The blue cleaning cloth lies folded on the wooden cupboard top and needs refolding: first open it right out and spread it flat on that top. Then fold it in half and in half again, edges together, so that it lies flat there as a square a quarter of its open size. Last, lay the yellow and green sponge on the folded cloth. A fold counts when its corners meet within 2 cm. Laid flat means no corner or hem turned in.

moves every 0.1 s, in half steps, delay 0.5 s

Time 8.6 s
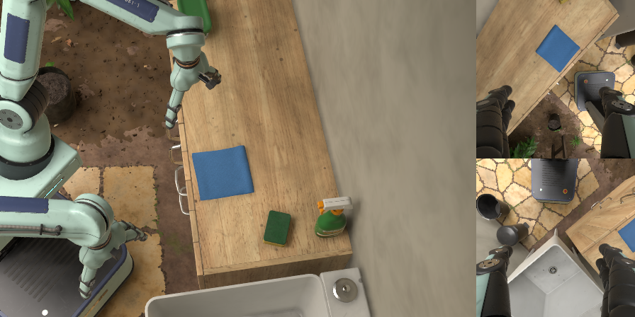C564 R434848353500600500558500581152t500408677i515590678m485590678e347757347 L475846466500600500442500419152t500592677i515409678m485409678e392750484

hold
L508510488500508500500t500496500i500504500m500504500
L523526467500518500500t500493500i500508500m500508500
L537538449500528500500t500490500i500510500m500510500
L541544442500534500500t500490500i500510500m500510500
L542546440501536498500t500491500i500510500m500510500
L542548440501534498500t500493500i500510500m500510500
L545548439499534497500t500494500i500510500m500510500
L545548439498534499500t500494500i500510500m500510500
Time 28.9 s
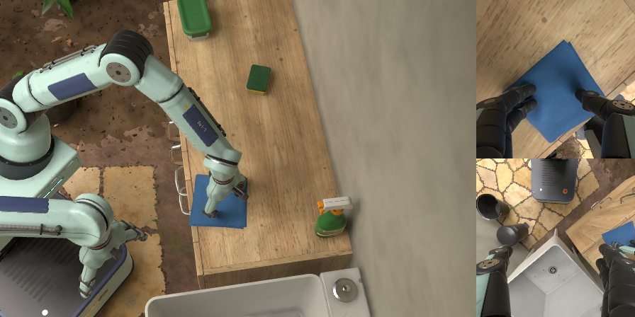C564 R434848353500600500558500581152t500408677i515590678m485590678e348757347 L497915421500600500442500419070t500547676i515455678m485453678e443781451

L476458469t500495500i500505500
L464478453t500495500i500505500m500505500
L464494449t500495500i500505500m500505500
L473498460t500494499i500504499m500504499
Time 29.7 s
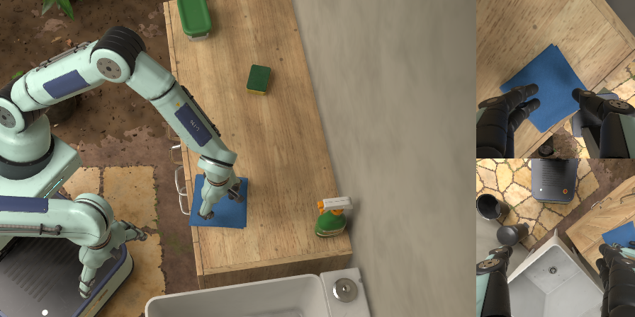C564 R434848353500600500558500581152t500408677i515590678m485590678e348757347 L491908414500600500442500419057t500540677i515461678m485460678e438776448

hold
hold
L483516514502506501500
L469532524502508501500
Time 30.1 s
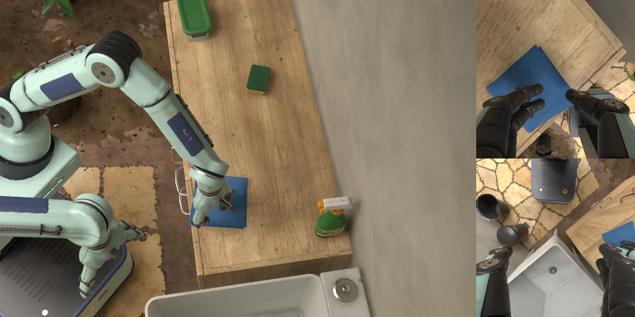C564 R434848353500600500558500581152t500408677i515590678m485590678e348757347 L489908410500600499442499419041t500532676i515468677m485468677e438775446

L473536521500506500500
L486530510500504500500
L496518505
Lt500499500i500501500m500502500
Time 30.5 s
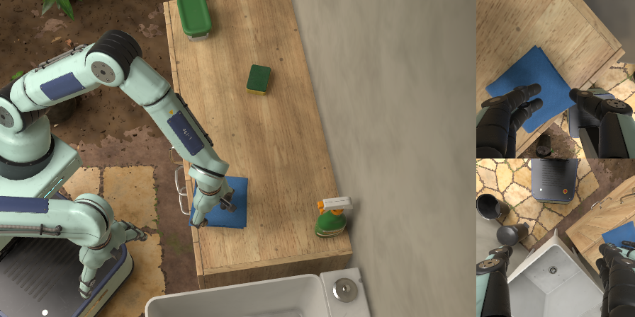C564 R434848353500600500558500581152t500408677i515590678m485590678e348757347 L488908410500600499441499419049t500537676i515464678m485464678e437775447

L501502503t500497500i500502500m500503500
L503502505t500488497i500508498m500509498
L503502505t500478493i500517496m500517495
L505502506t500471490i500523494m500523493
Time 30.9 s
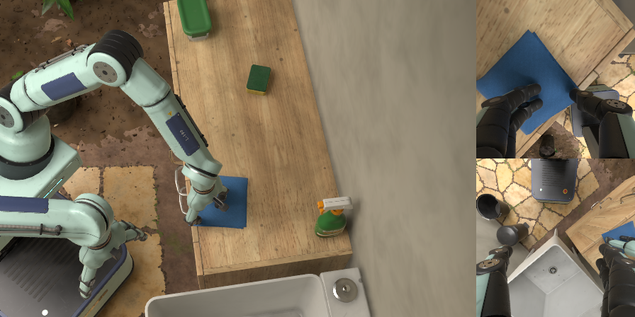C564 R434848353500600500558500581152t500408677i515590678m485590678e348757347 L484915413500600500438500422049t500537676i515464678m485464678e439776447

L505500504t500477492i500520495m500519495
L505498504t500489497i500512497m500511498
L503500505t500499503i500504501m500504501
L503500505t500502504i500500502m500501502
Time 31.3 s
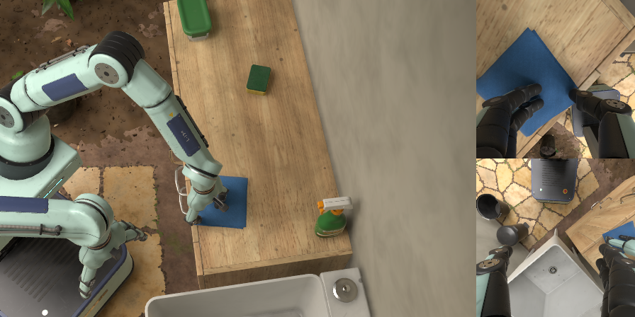C564 R434848353500600500558500581152t500408677i515590678m485590678e348757347 L484915414500600500438500422037t500529675i515469677m485470677e439776447

L503500505501500498500t500505504i500498502m500498502
L505500506t500509505i500495503m500495503
L503500505503500499500t500512505i500493504m500492504
L505500506t500506504i500495503m500496503
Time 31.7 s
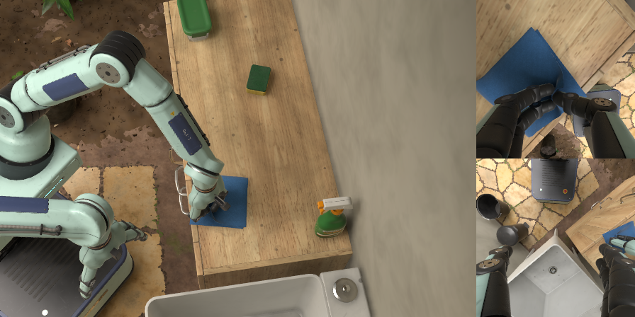C564 R434848353500600500558500581152t500408677i515590678m485590678e348757347 L485915415500600500438500422000t500506668i515489672m485489673e439777448

L503500503503500499500t500501501i500498501m500499501
L503502505t500493498i500505498m500505498
L505502506t500484493i500513495m500512495e503504505
L505502506t500477488i500518492m500518492e504504508
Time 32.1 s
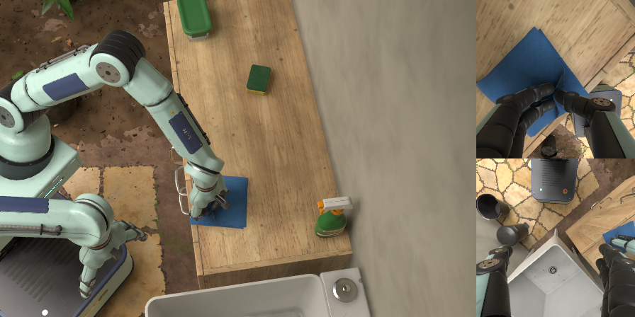C564 R434848353500600500558500581152t500408677i515590678m485590678e348757347 L486915416500600500438501422004t500513674i515486676m485486676e439777447

L505500506501500498500t500480489i500517493m500517493e501500503
L503500505t500483491
L501500503t500483491m500515494
Li500514494
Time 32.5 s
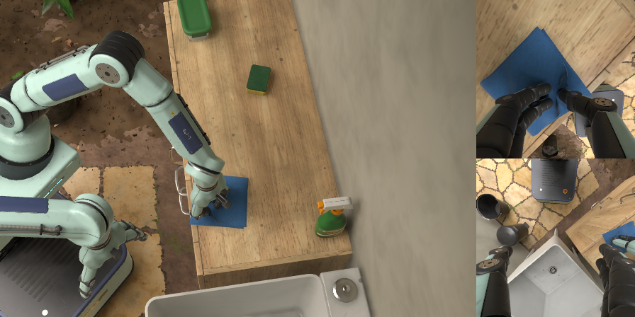C564 R434848353500600500558500581152t500408677i515590678m485590678e348757347 L486915417501600502438502422004t500513675i515486676m485487677e439777448

Lt500482491m500515493
hold
Lt500482490i500515493m500516493
Lt500481489
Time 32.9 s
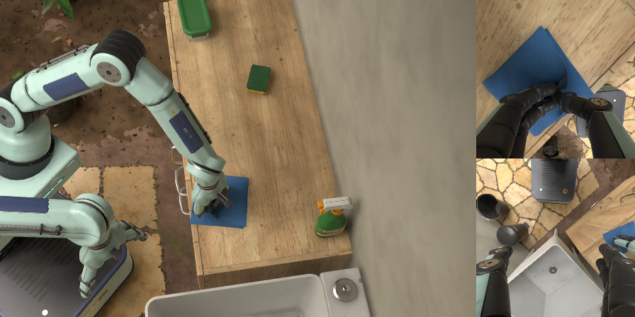C564 R434848353500600500558500581152t500408677i515590678m485590678e348757347 L487915418502600502438503422000t500506672i515493674m485492675e439777448

Lm500517492
L500492500i500516493
L500480500
L500468500
L500462500
L500470500m500517492
L500486500502500501500
hold
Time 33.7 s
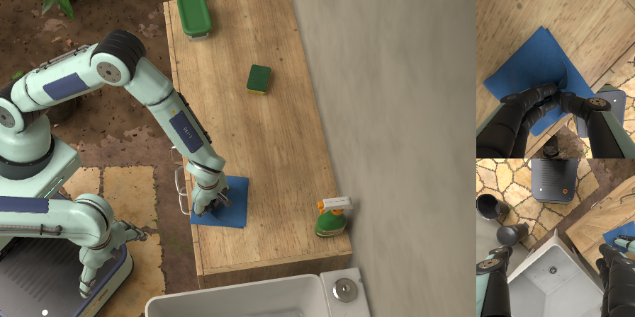C564 R434848353500600500558500581152t500408677i515590678m485590678e348757347 L487914418502600502438503422000t500505672i515493675m485493676e439776449

hold
hold
R515516519t500501500i500499500m500499500 L505498504494500505500
R534532540499498497500t500505500i500495500m500495500 L510498509491500510500
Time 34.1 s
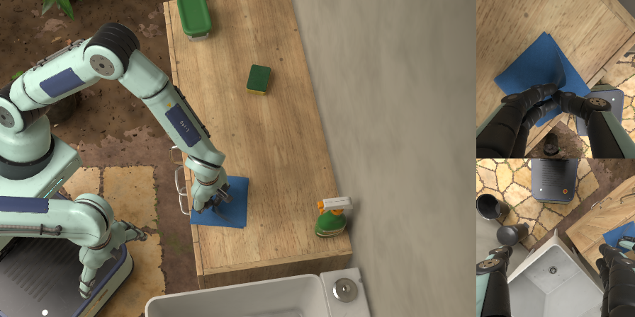C564 R434848353500600500558500581152t500408677i515590678m485590678e348757347 L487908419502600502438503422000t500505672i515494675m485493676e436773450

R550546555499496497500t500508500i500492500m500492500 L516498516486500512500
R555550564499496496500t500510500i500490500m500490500 L517498518485502514500
R555554566t500510500i500490500m500490500 L518496516483502514500
R557554566499498496500t500509500i500490500m500490500 L518498516483502514500
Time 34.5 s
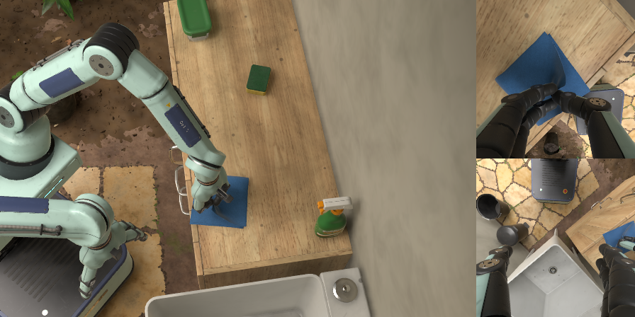C564 R434848354500600500558500581152t500408677i515590678m485590678e349757347 L487908418501600502438503422000t500505672i515494675m485493676e437773451

R557556564499496496500t500507499i500490499m500490499 L517498518483500515500
R559556567499496496500t500506499i500490499m500490499 L517498518483500515500
R557556566500496494500t500506500i500490500m500490500 L518498516483502515500
R557554566500496494500t500507500i500490500m500490500 L518498516484502516500
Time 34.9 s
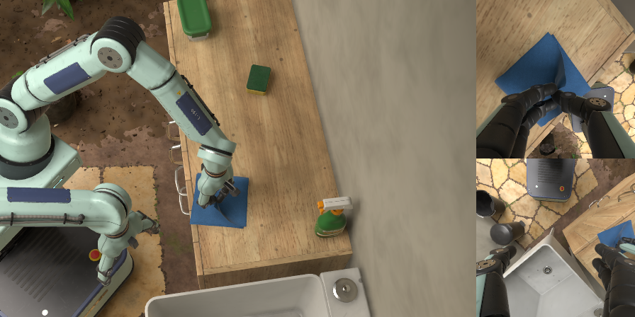C564 R444858366502600499556500583138t500419677i515579679m485579679e360764354 L490907421492599493438490423000t500505672i515494675m485493676e440777459

R557554566500496494500t500508500i500489500m500489500 L515500517484502516500
R557556566497496495500t500508500i500489500m500489500 L517498518483502514500t500482490i500516492m500517491
R553560565t500508500i500489500m500489500 L515500517483502515500
R550564566499498496500t500509500i500488500m500488500 L518498516484500516500t500482490m500518491
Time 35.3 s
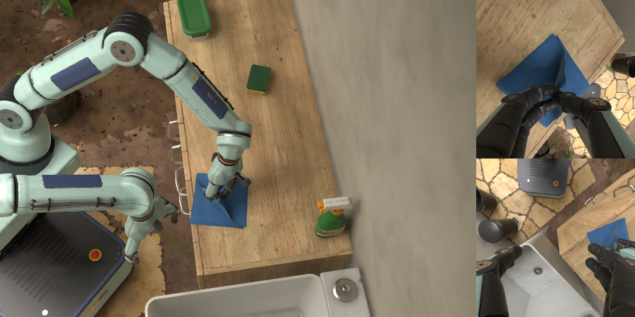C564 R456869379503600499555500584115t500428676i515566678m485566678e373775363 L494907425482597481439474425000t500504672i515494675m485493676e445784467

R545568563500496494500t500509500i500488500m500488500 L518500516484500516500
R541570561500496494500t500509500i500488500m500488500 L518498516483500515500t500481489
R536566560500496494500t500509500i500495500m500495500 L515498517483502514500m500518491
R533566554t500510500i500495500m500495500 L514498515486502512500i500516492
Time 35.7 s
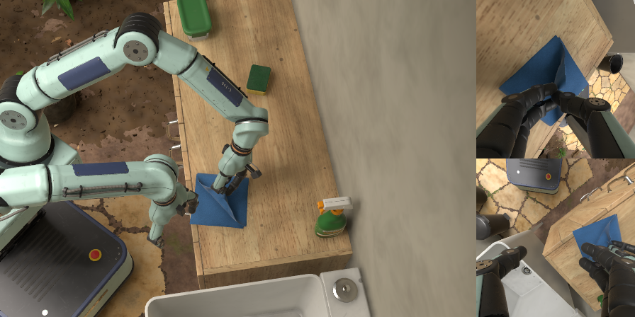C564 R468881393506600497552499585093t500438677i515553678m485553678e383789374 L497906428472591470441459430000t500503672i515495675m485492676e449792472

R526554544499498496500t500510500 L512500510488500511500
R519542533499498496500t500502500i500499500m500499500 L508500509491500510500
R510520520t500507499i500493499m500493499 L505500506
R505508506t500502500i500499500m500499500
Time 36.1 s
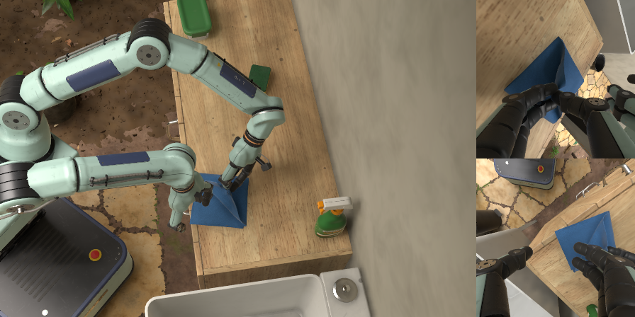C564 R477896407508600497551498586068t500449677i515539678m485539678e390806383 L501905431461583460447445436000t500503672i515495675m485493676e454802475

Rt500505500 Lm500519491
Rt500507499i500497499m500497499
Rt500502500i500501500m500501500
R499502502t500499500i500503500m500503500 Lt500481489
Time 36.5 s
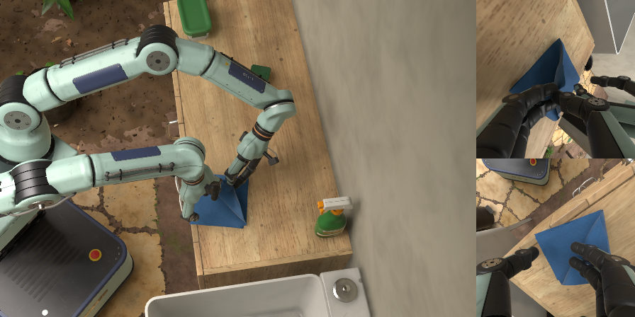C564 R482906415510599496549498587056t500457677i515536678m485536678e393819390 L503905433455577454451436441000t500503672i515495675m485493676e457810477

R500518506501502498500
R503538511499504496500
R503542511
R502534507
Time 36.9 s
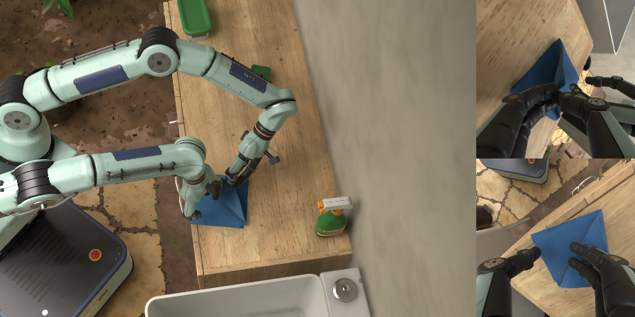C564 R483907415511599497549498587046t500465676i515533677m485533677e393818390 L503905434455577454451436441000t500503672i515495675m485493677e457810477

R502518501
Rt500501500i500499500m500499500
R500502500t500502500
R501502504t500510498i500493499m500493499
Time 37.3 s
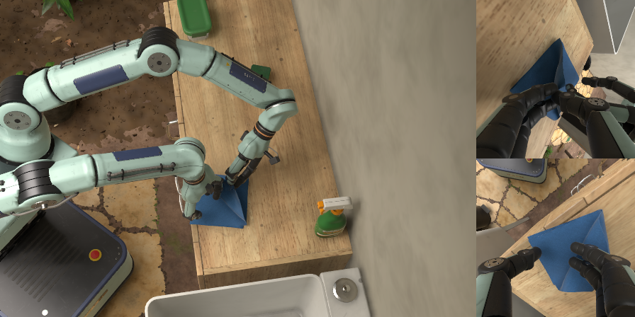C564 R483912417512599496551497586051t500463676i515536678m485536678e393822391 L503905434455577454451436441000t500503672i515495675m485493677e457810477

R502502507t500502500i500498500m500498500
R504502508t500503501i500496501m500496501
R505500506501500498500t500502501i500497501m500497501
R503502505i500496500m500496500
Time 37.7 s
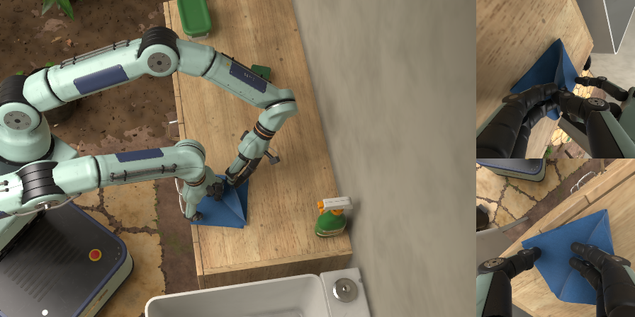C564 R483915418513599496551497586051t500463676i515536678m485536678e394823391 L503905434455577454451436441000t500503672i515495675m485493677e457810477

R505502506503500499500t500505500i500495500m500495500
R505502506i500495500m500495500
R505502506t500504500i500495500m500495500
R502502507503500499500t500504500i500495500m500495500
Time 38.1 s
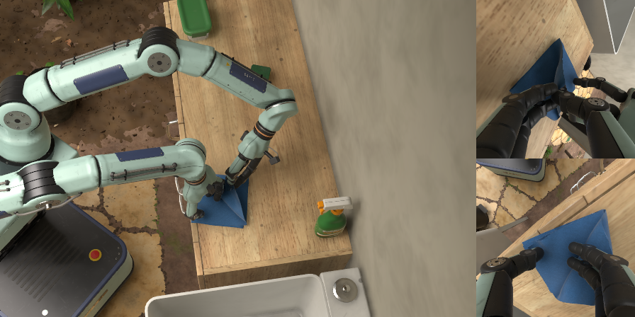C564 R484915419513599496551497586042t500467676i515532678m485532678e394825392 L503905434455577454451436441000t500503672i515495675m485493677e457810477

R502502507t500504500i500495500m500495500
R503504505503500499500t500504500i500495500m500495500
R505504506503500499500t500504500i500495500m500495500
R504502508505500497500t500504500i500495500m500495500
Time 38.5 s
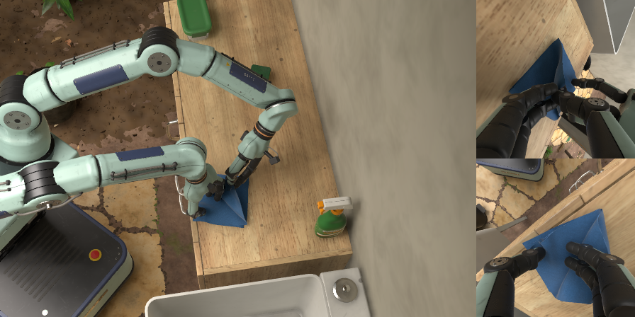C564 R485915420513599497551496586033t500471676i515526678m485527678e394826393 L503905433455577454451436441000t500503672i515495675m485494677e457810477

R504504508t500504500i500495500m500495500
R503504505505500497500t500504500i500495500m500495500
R502504507505500497500t500504501i500495500m500495500
R504504508508500496500t500504501i500495500m500495500
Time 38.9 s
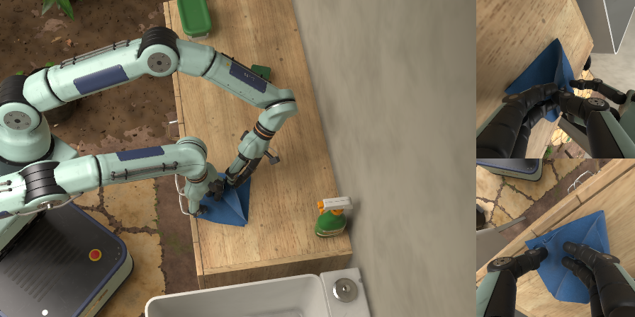C564 R485915421514599498551495586022t500476676i515521678m485521678e394827393 L503905433455577454451436441000t500503672i515495675m485494677e457810477

Rt500504501i500495500m500495500
R501504503t500505500i500495500m500495500
Rt500505500i500494500m500494500
Rt500505500i500494500m500494500
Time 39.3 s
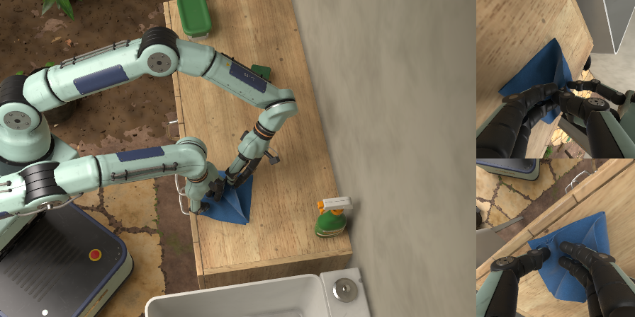C564 R486915422516599500551492586012t500480676i515515678m485515678e394825392 L503905434455577454451436441000t500503672i515495675m485494677e457810477

Rt500505500i500494499m500494499
Rt500505500i500495499m500496500
Rt500506497i500493497m500495498
Rt500517491i500484492m500486493
